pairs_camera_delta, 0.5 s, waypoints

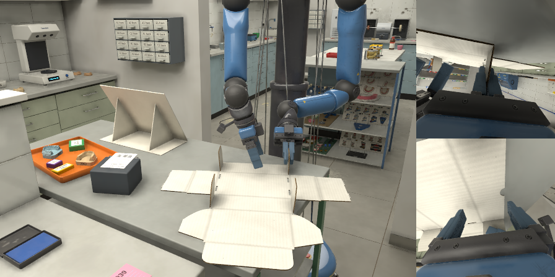R 167 65 1185, 35 89 28, 16 -35 92, 94. L 266 69 1170, -12 77 -62, 99 3 -15, 7. Base. Camera 526, -2 -94 -35

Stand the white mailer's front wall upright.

R: position x=+0 y=+0 z=+0 | L: position x=-2 y=+0 z=-20 rotation rx=+20.8 ry=+0.8 rz=-3.2 grip=-7 | base forward=+0 left=+0 turn_left=+0.0
